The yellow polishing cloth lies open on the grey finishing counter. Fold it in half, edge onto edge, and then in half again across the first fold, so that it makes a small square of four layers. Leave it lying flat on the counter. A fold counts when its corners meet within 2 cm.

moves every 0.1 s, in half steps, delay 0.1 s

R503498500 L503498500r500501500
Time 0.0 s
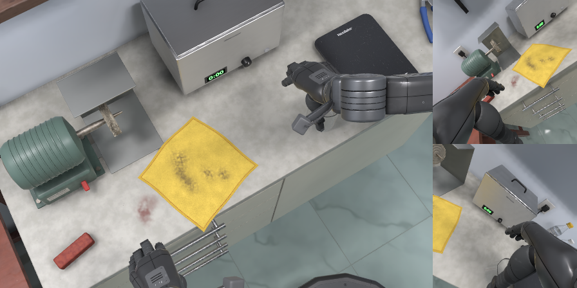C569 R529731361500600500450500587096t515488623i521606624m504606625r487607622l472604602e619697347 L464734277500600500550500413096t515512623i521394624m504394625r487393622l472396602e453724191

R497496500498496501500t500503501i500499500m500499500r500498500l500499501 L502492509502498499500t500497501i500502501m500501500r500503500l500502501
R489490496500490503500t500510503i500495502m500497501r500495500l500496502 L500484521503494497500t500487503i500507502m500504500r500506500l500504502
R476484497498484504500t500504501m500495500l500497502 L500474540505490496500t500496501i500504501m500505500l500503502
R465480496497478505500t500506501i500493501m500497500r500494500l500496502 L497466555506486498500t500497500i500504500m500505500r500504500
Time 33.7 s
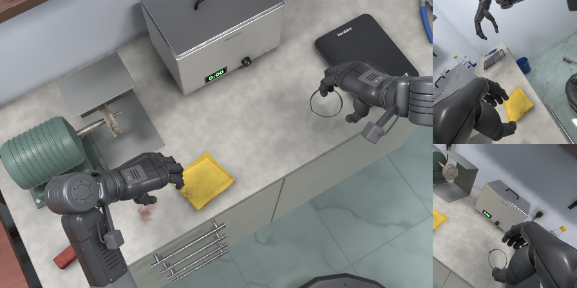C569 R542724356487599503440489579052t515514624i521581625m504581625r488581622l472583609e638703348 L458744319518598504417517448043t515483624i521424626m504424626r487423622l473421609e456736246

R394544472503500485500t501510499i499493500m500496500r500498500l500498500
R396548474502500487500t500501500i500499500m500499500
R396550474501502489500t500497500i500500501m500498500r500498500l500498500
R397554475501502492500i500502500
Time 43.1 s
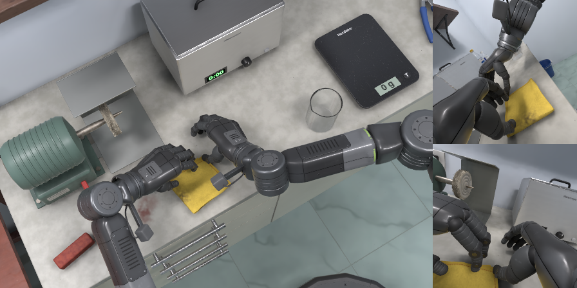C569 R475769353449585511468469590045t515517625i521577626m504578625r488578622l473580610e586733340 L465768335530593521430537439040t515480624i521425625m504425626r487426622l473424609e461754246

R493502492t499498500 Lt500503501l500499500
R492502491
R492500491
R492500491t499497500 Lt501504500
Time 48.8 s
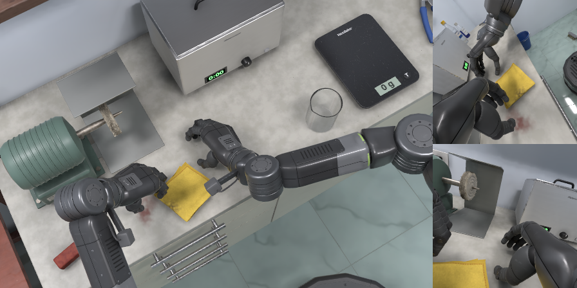C569 R472769350449585511468470590046t513517624i521577626m504578625r488578622l473580610e583733338 L447763319501600497425499434036t515479624i521428625m504427625r487427622l472425609e455741243

L495430494513500484500i500498500
L498440494511500488500t500502500i500498500m500498500r500498500l500498500
Rt497498500 L499452498508500491500
Rt498498500 L500468497l500499500
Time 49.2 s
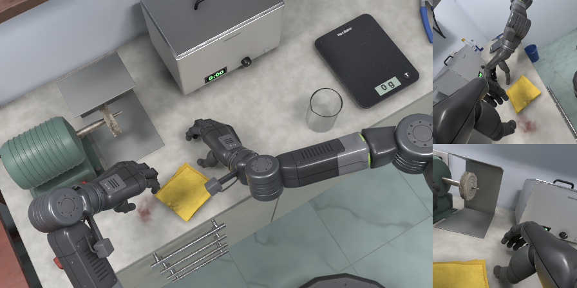C569 R472769351449585511468470590045t514517625i521577626m504578625r488578622l473580610e583732338 L445751318513599507425514435042t515481624i521425625m504424625r487424622l472422609e454737242

L502482499503500497500
hold
Rt498498499 L503498500500500500500
hold
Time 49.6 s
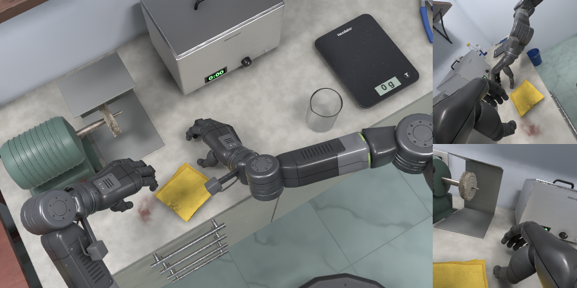C569 R472769351449585511468470590046t514517625i521577626m504578625r488578622l473580610e583732338 L445747318515598509426518436043t515482624i521424625m504424625r487423622l472421609e454736243

R504502502 L504500502500500500500r500501500
R503494500t498498500 L515508508506496495500i500501500m500501500
R500484500500498500500 L528518518511492488500t500499500i500502500m500502500r500502500l500502500e500532482
R490472498501494502500t499499500 L541528526515488484500t500496500m500501500
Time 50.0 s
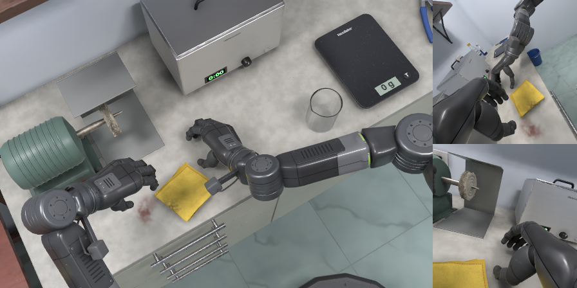C569 R472769351449586511468470590046t514516624i521577626m504578625r488578622l473580610e583732338 L446747319516598510426519435043t515482624i521424625m504424625r487424622l472421609e454737242

R479468494501490502500t501501500 L546534529517488483500t500498500m500502500r500502500
R471478491501484502500t502501500 L548542528517488483500t500498500i500501500m500501500l500501500
R467494492500484500500t502501500 L542548527515490484500t501494500i500504500m500502500
R475512495500488500500 L531558521512492490500t500499500i500501500m500501500
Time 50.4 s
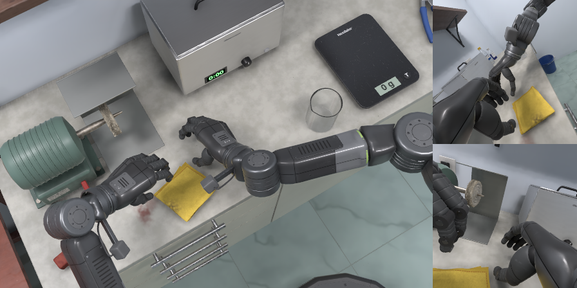C569 R468765350449585508462469587047t514515624i521577626m504578625r488578622l473580610e582730338 L454754325526594522435534432039t515480624i521426625m504426625r487426622l472423609e455747238

R485522495500492500500 L522562516506496495500t500501500
R499524498 L511554506
R502518499 L507540505m500499500
L503520500
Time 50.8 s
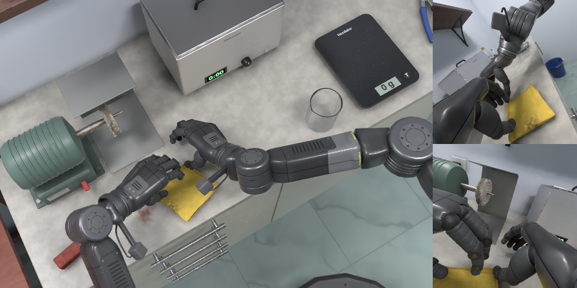C569 R464768349449586505457469585047t515516624i521577626m504578625r488578622l473580610e579731336 L459766329530591528439541432037t515479624i521427625m504427625r487426622l472424609e458756235

R503502497
R502502496 L502500499
R498502494t499499501 Lt500501501
R495500491 Lt500502501
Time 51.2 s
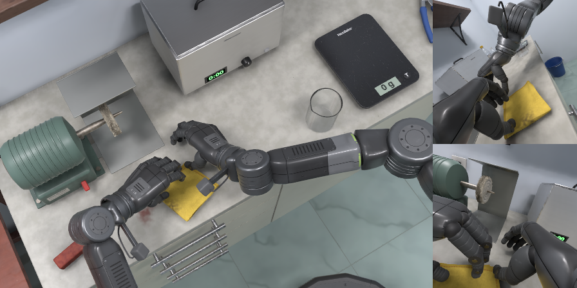C569 R464769349448585505457469585045t516517624i521577626m504578625r488578622l473580610e579732336 L459768329530591528439541432037t515479624i521427625m504426625r487426622l472424609e459757235

R494500490
R494500490
R495502491t499496500 Lt500503500
R498502494
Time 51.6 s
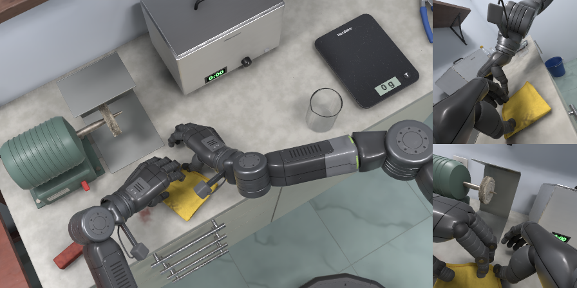C569 R463769347448586504457469585044t515519625i521577626m504578625r488578622l473580610e578732335 L459768329530591528439540432037t515478624i521427625m504426625r487426622l472424609e458757235

Rt499495500 L504500499
Lt499504500
Rt499495500
Rt499494500
L503502500495500504500t500503501
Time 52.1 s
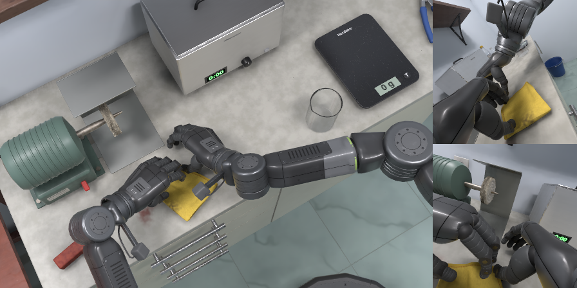C569 R463769347448586505457469585044t515518624i521577626m504578625r488578622l473580610e577732334 L459768329530591528439540432038t515479624i521427625m504426625r487426622l472424609e458757235

L504502502489500509500
Rt499494501 L505504503483500514500t500504501
L507504505482500518500
L505504503482500518500t501500500r500504500l500505500
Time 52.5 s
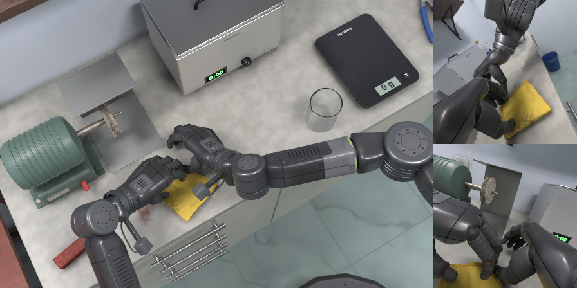C569 R462769347448585505457469585045t515517624i521577626m504578625r488578622l473580610e577732334 L459769329523595520436531429037t515478624i521427625m504426625r487426622l472424609e458755237

Rt498494500 L504506502480500517500t500495499i500503500m500502500r500506500l500506500
R500502497 L504506499482500516500t500493499
L504504499483500517500i500503499
Rt498494500 L504502499485500516500t500496500i500503500m500502500r500502500l500502500
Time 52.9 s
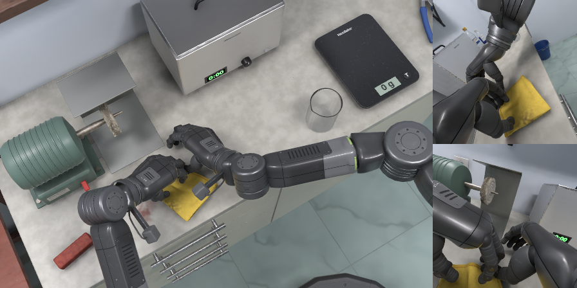C569 R462769347448586505457469585046t515517624i521577626m504578625r488578622l473580610e577732334 L459770329512599508434514426029t515473623i521429625m504428625r487432622l472429609e458751240

L504502502485500513500t501497500i500503500m500502500l500502500
L504502502489500509500m500503500r500502500l500503500
L503500500t500497500i500503500m500503500r500503500l500503500
R503498497 Lm500503500
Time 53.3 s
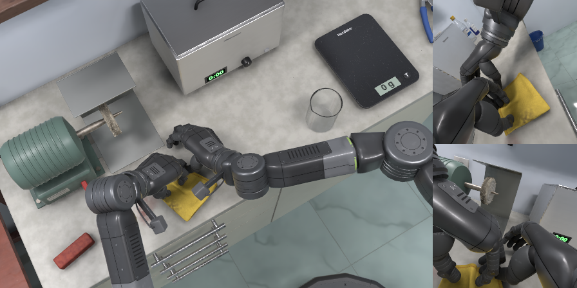C569 R462769347448585505457469585046t515516624i521577626m504578625r488578622l473580610e577732334 L459771329504600499433502426024t515470623i521433625m504430625r487434622l472432609e458748244

R503492497 Lt500499500i500501500r500502500l500502500
R505484503 Lt500501500r500502500l501502500
R512478511 Lm500502500l501502500
R513478512t500502500 Lt500502500
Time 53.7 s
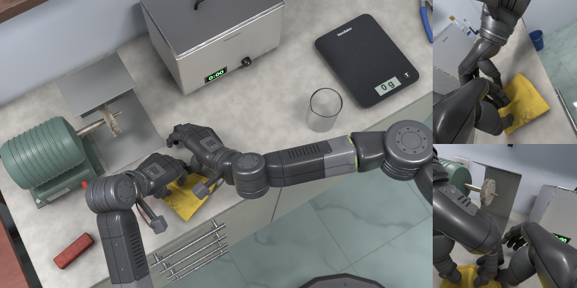C569 R463768347448586505457469585051t514512624i521577626m504578625r488578622l473580610e577731335 L459771329504600499433502426021t515469623i521434625m504432625r487437622l472435609e458748244

R511486506t501504500 Ll500501500
Rt501505500
hold
Lt500501500i500499500
Lt500501501
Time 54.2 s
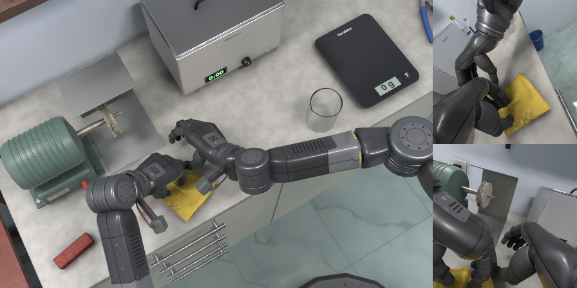C569 R464766348448586505457469585046t515516624i521577626m504578625r488578622l473580610e579730336 L459771329504600499433502426022t515470623i521434625m504433625r487437622l473436609e458748244

R503498500
R504498502
Lr500501500
R506498500
hold
R503498500
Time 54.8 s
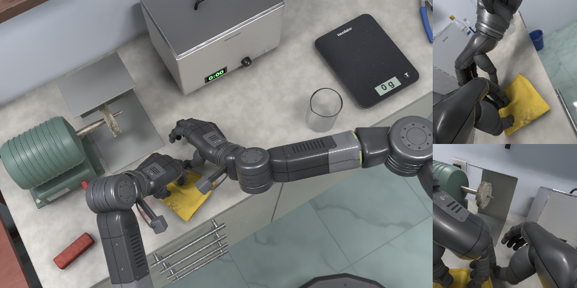C569 R464766349448585505457469585046t515516624i521577626m504578625r488578622l473580610e579730336 L459771329504600499433502426023t515471624i521433625m504433625r487438622l473436609e458748244

hold
R506496500
R525490510 L502502499
R546482523500500497500 L502502499498500501500
R569472531499500493500e554486535 L503502500494500505500
